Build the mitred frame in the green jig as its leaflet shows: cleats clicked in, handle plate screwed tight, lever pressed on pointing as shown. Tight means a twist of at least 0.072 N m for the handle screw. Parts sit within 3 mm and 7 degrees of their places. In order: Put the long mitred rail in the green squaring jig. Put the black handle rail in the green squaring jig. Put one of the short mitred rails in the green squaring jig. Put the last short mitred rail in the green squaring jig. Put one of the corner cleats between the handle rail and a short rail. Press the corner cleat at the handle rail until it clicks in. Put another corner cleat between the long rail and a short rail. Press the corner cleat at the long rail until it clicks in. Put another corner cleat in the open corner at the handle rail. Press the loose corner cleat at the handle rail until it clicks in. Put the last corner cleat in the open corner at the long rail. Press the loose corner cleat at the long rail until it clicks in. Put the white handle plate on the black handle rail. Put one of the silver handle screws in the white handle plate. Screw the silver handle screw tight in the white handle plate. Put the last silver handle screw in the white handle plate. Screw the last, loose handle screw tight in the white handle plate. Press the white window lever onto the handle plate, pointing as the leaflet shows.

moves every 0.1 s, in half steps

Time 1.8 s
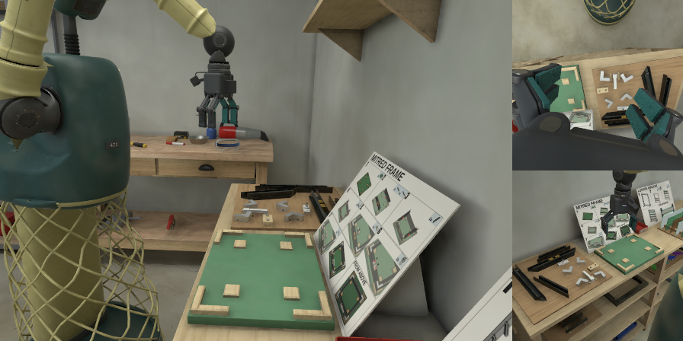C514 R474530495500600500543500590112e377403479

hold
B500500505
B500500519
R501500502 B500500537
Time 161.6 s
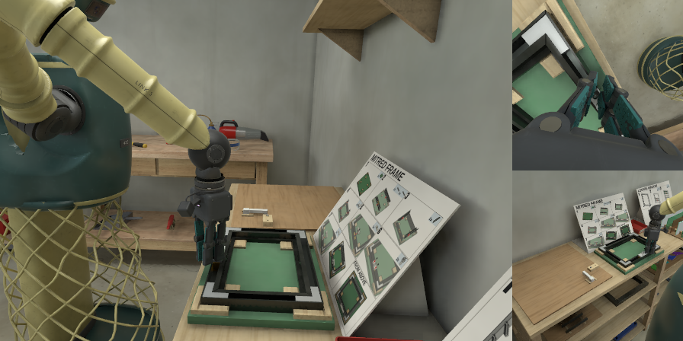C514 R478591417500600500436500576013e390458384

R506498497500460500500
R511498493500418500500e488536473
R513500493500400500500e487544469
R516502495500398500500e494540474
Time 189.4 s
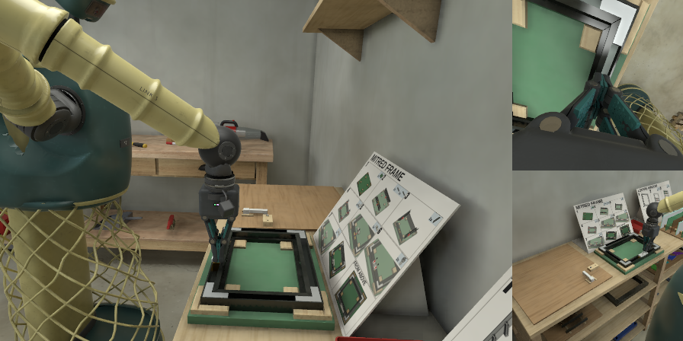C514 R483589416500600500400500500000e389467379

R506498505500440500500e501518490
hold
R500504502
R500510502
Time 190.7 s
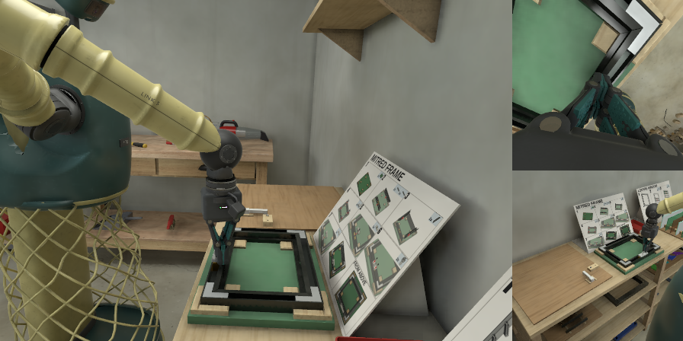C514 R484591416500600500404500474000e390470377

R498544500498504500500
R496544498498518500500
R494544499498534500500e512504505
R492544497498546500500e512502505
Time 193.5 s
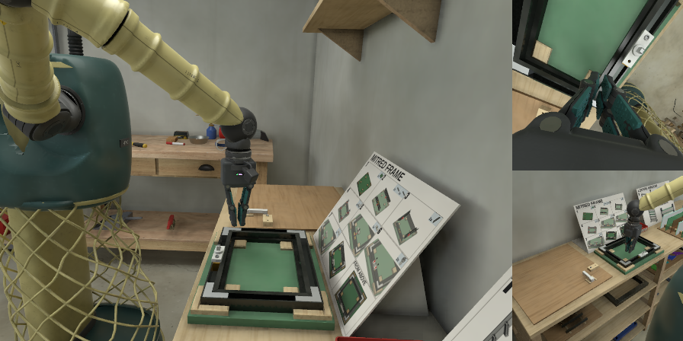C514 R492582450500600499404499473008e406459392

R531504604502428500505e566512539
R531502604502428500500e568512542
R533502604502428500503e566514545
R533502602502428498500e564516547
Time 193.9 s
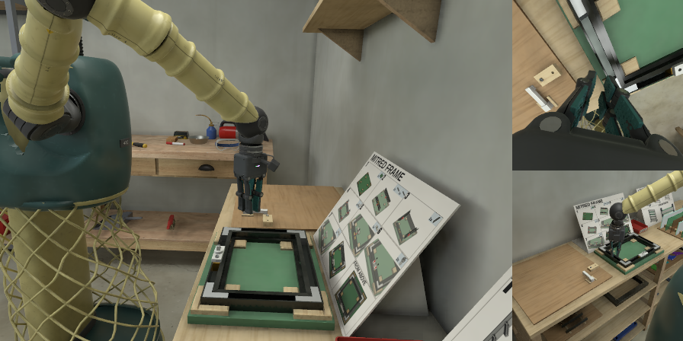C514 R498582470499600499427499431016e422461402

R531504602502428498504e564518549
R531510602502432500500e567522555
R531520600502438500500e567528557
R525536580502458498500e558530549
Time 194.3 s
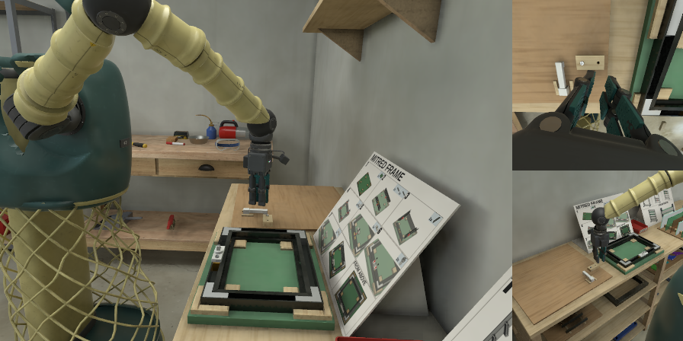C514 R506586494499600500475499403020e437465415

R515546555502480498500e545528538
R507540530e530522524
R505526516e517514513
R503514508
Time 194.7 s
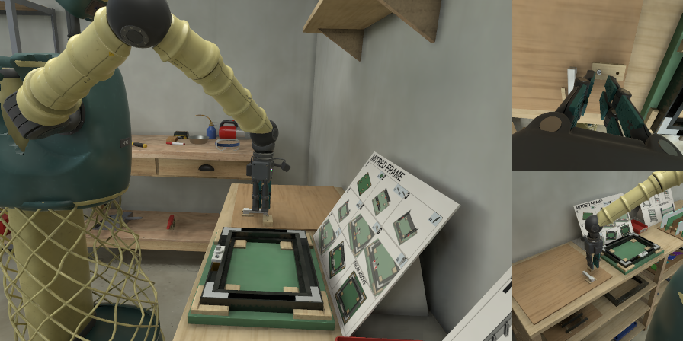C514 R507593500500600500479500402020e445470421

R500504502500500500500
hold
hold
hold
hold
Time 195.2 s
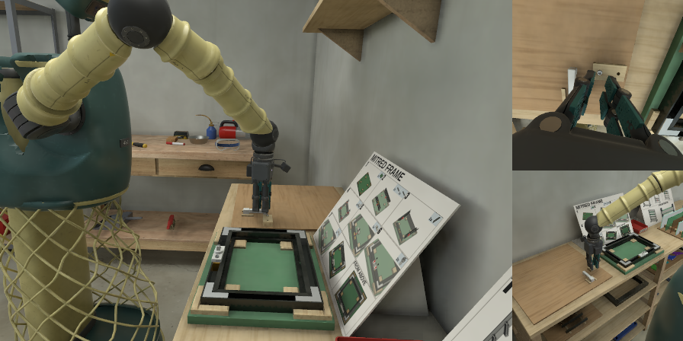C514 R507594500500600500479500402020e445470421

R500508502
R500514504500500500497
R500516502
R500516500
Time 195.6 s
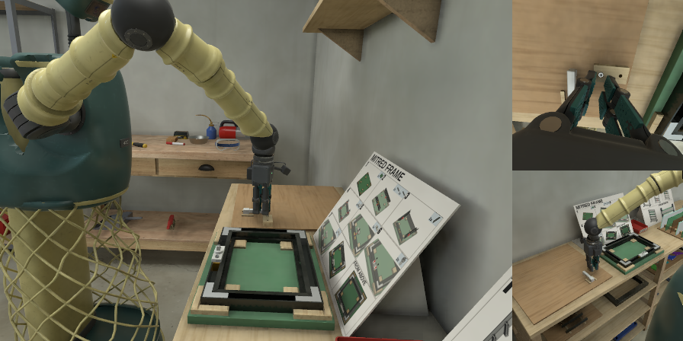C514 R508596501500600500479500402017e446471422

R498514500
R498512500
R500508500
hold
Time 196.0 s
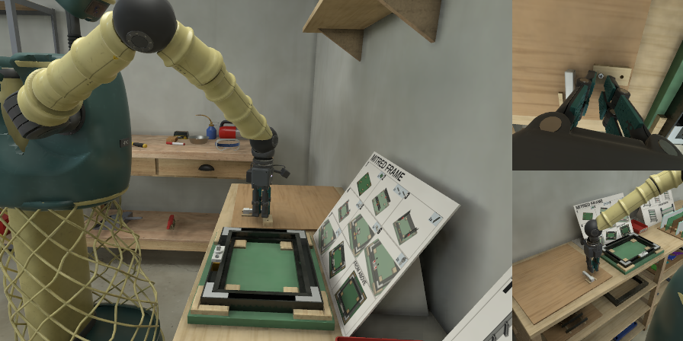C514 R507598501500600500479500402017e447472422

R500504500500500500483
hold
hold
hold
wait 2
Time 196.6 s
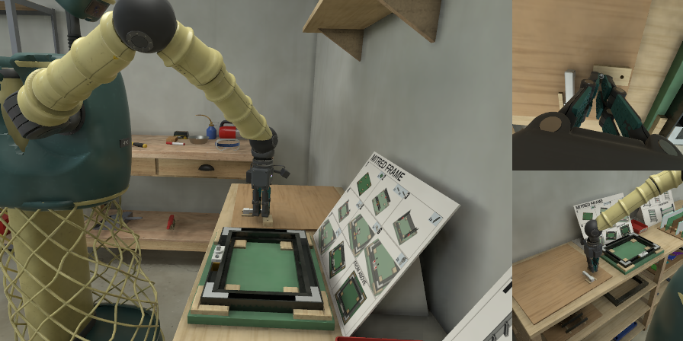C514 R507598501500600500479500402007e447472422

R500492500
R500476498
R495452490e476480480
R488436477e461470467
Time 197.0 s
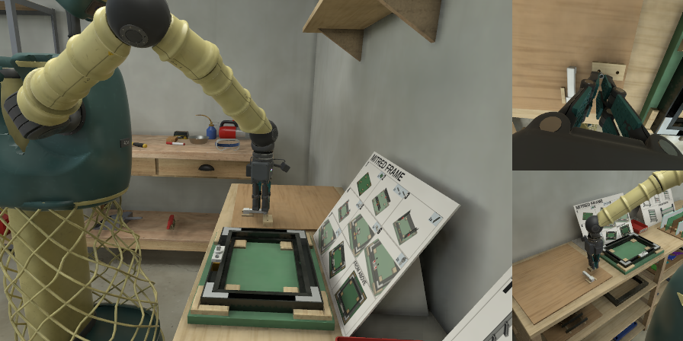C514 R507591499500600500479500402007e444470420

R478432452500506500500e446466452
R468438428500514500500e430470438
R460460409500524500500e424478430
R455484397498534502500e424488428
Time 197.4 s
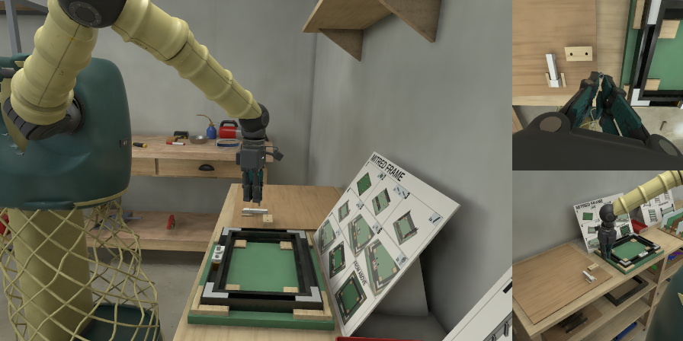C514 R500581485501600501469501405007e429463408

R455496393498540502500e424496430
R455500393498540502500e420500433
R453500394500540500500e416502437
R453500396498540500500e414506437
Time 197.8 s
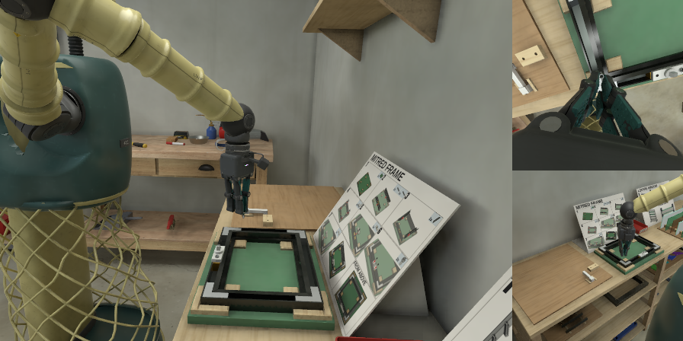C514 R489580459501600501439501420007e411463392

R456502405498538502500
R465504417498532502500
R472506436498524502500
R478508454498516500500
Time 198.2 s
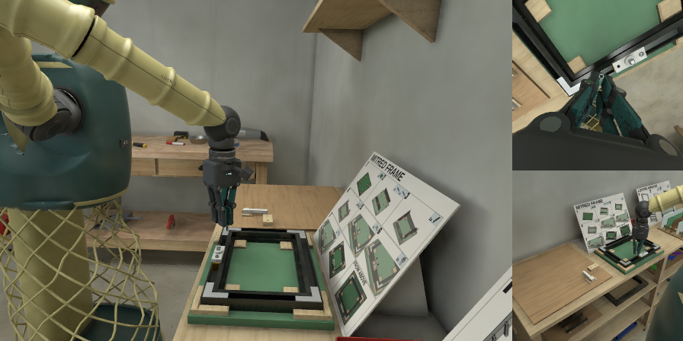C514 R481581442500600501424501435007e395466382

R485516463498510500500e474518478
R487522467
R490524473
R491518483
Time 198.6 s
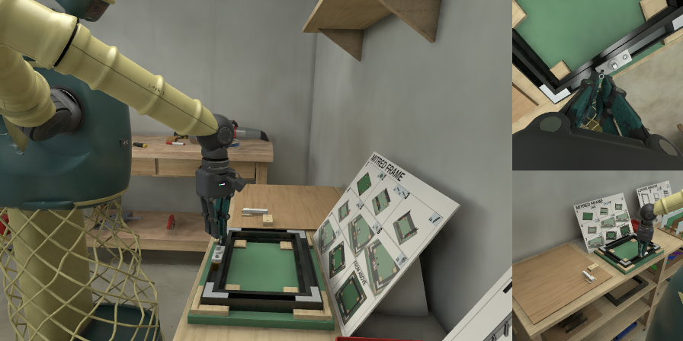C514 R478586435500600500422500438007e390470378

R493508493
R498500500500502500500
hold
hold
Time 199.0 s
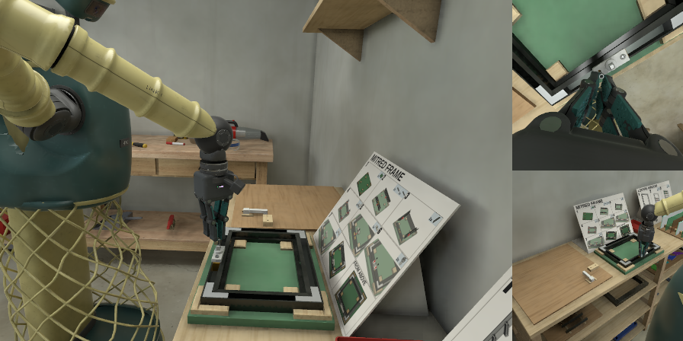C514 R478586435500600500421500438007e390470377

R502500500
R502504502
R503506506
R503508506
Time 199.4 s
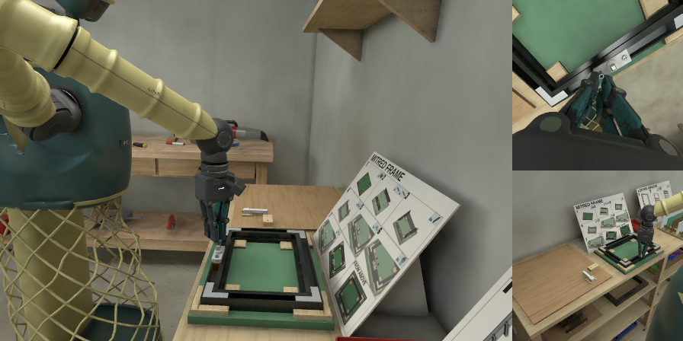C514 R478587435500600500421500438007e391470378

R502510502
R500510500
R500508502
R500508502
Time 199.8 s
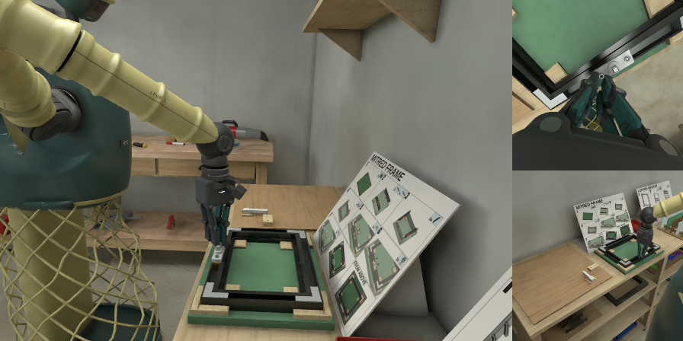C514 R478589435500600500421500438007e392471378

R500508502
R498506500
R500498502
hold
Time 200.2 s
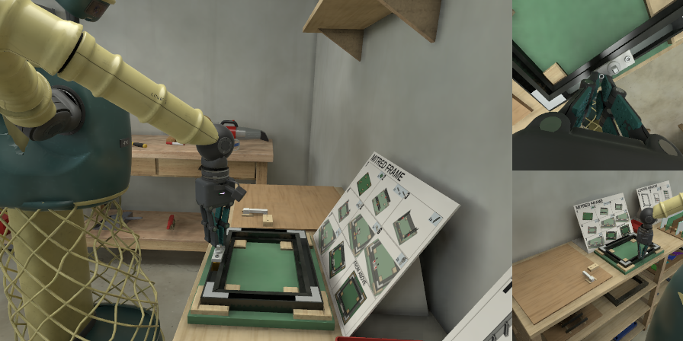C514 R478590435500600500421500438008e393471378

hold
R500496502
hold
hold
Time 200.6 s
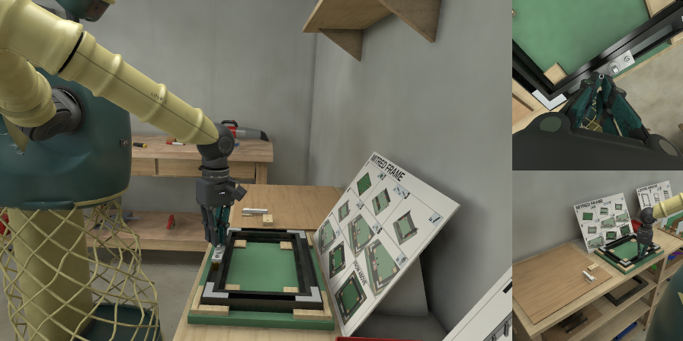C514 R479590435500600500421500438007e393471378

R498496502
R498496502
R498496500498500498500
R498500500
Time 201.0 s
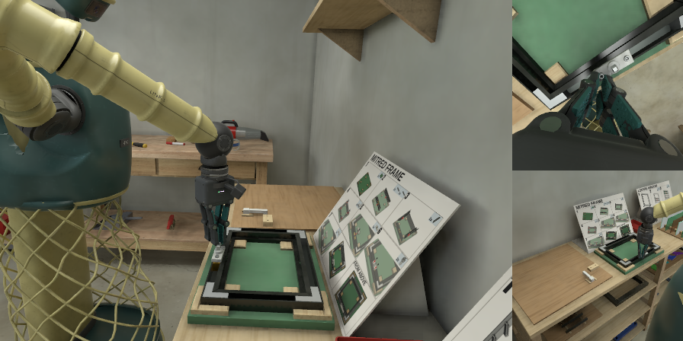C514 R478589436501600500421500438007e392470378

R500504502500500500500
R500504502
R500504500
R500502500
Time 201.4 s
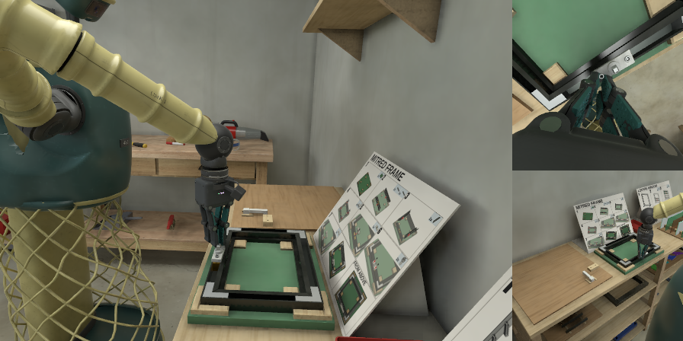C514 R478590436500600500421500438007e392471378

hold
hold
hold
R500496502
R498490502
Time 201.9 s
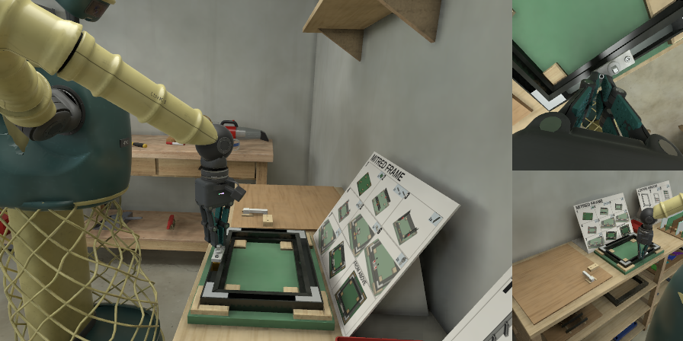C514 R478590435500600500421500438007e393471378

hold
hold
R500500502
R500506502
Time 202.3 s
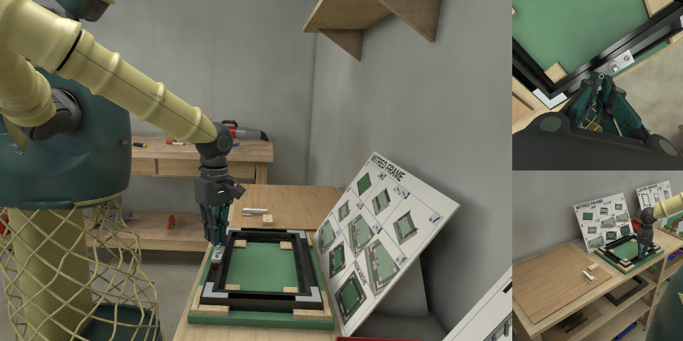C514 R478590436501600500421500438007e392470378

hold
hold
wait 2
R498498502
R498494502
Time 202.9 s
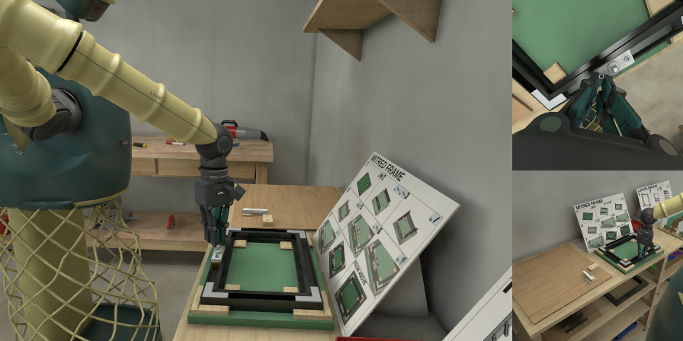C514 R478590436501600500421500438007e392470378

R498492502
R500496502
R502502500
R502506500
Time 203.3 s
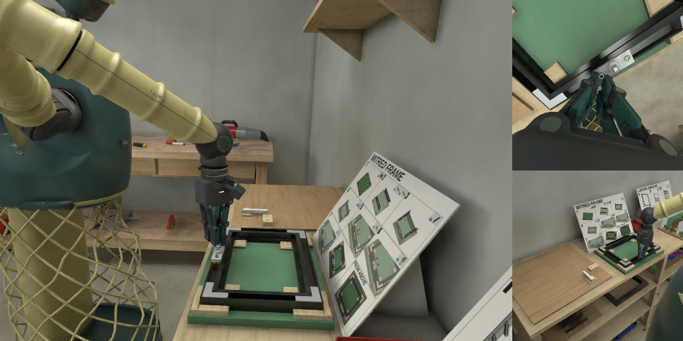C514 R478590436500600500421500438007e392470378

hold
R498502502
R498500502
hold
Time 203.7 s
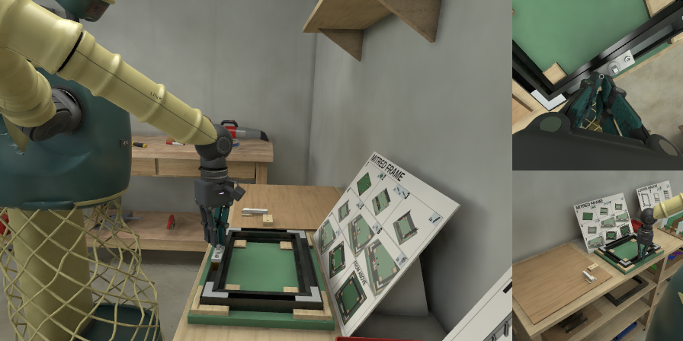C514 R478591435501600500421500438007e393470378

hold
R506498505500542500500e511492509
R513498511500586500500
R517498509500598500500e526474526
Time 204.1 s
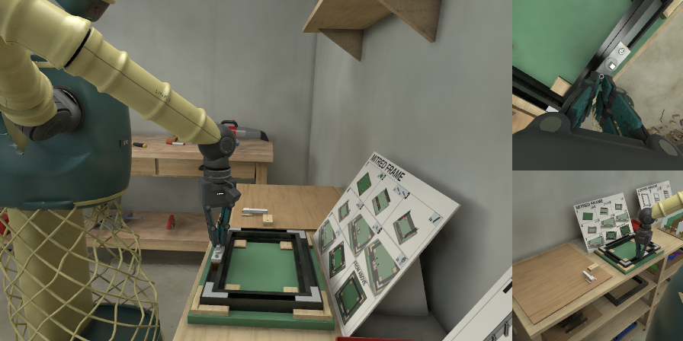C514 R480591436500600500406500466007e395468381

R519498506500598500500e524476524
R518500502500598500500e522474526
R518500498500600498500e520472528
R516500495500600498500e516472527
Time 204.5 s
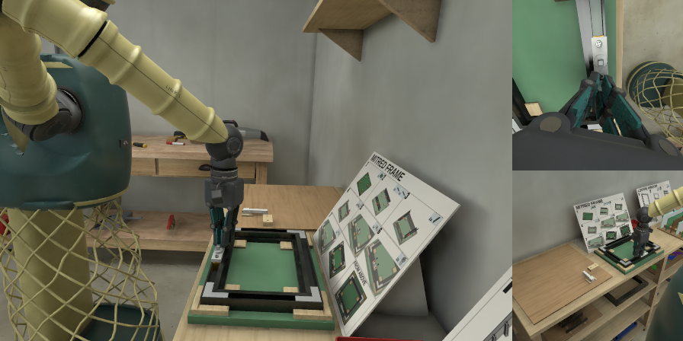C514 R484591436500600500413500550007e400462386

R513500493500594498514e514474525
R508500495500558500506
hold
hold
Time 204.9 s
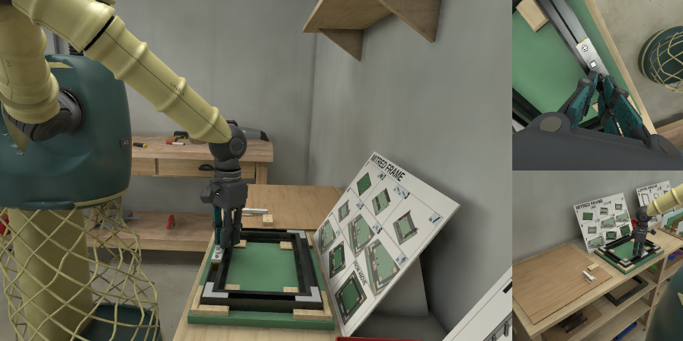C514 R486591435500600500436500577013e402459390

R498498500500492498500
R492500505500454500500
R487502509498412500500e488526475
R483502508498394500500e481534467
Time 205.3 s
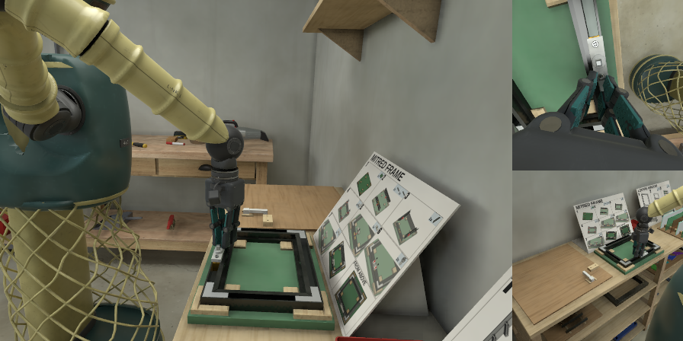C514 R484591436500600499409501541014e401462387

R482502506500390500500e477532470
R482500502500394500500e476530472
R482498500500396500500e476526474
R484500495500398502500e478528474
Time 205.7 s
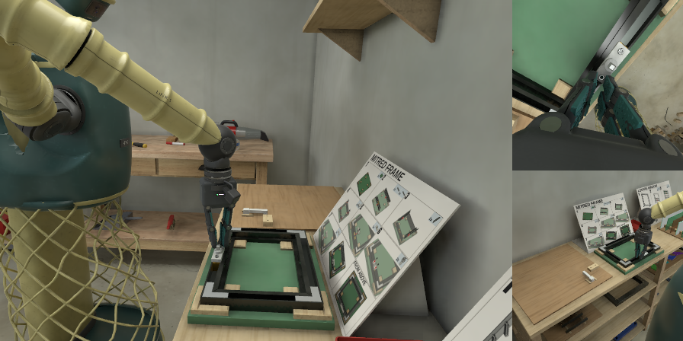C514 R480591436501600500408500462014e395468381

R485500493500400502493e478530476
R490500495500430500500e483518483
R496500498500472500500e491506493
hold
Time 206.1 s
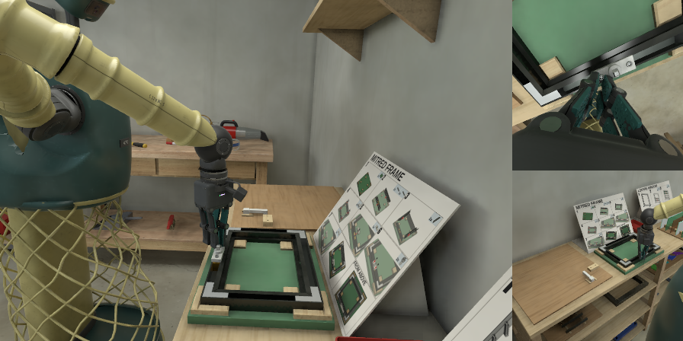C514 R478591435500600500431500428008e392472377

R500498504500502500500
R504498506500532500497
R509498511500572500500e517480517
R515498513500594500500e522476520
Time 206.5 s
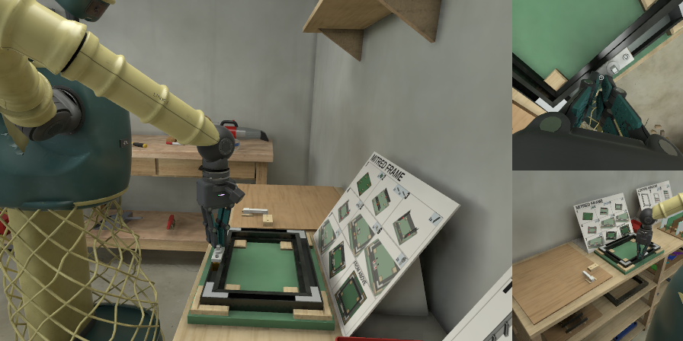C514 R479591436500600500414500448008e394470379

R517498509500602498500e524474524
R517498507500604498500e522472526
R518498502500608498500e522472528
R518498498500610500500e520470528
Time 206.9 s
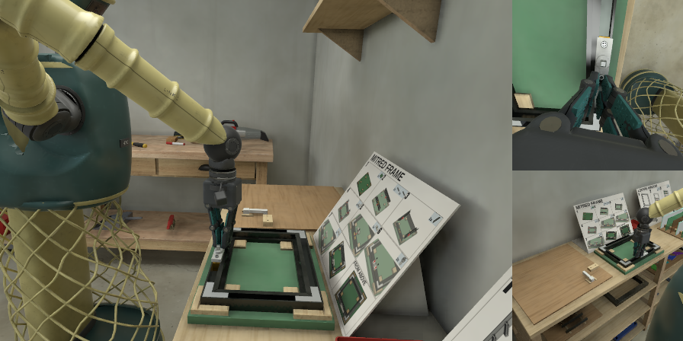C514 R483591436500600499407500536008e399464385

R515498493500608500500e518468529
R511498493500586498500e512474523
R506498496500546498500e505484514
hold
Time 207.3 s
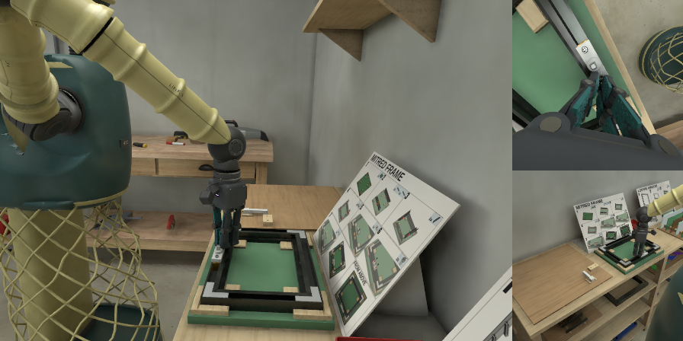C514 R485591434500600500436500577008e402459389

R500498502
hold
R500498502500500500505
hold
hold
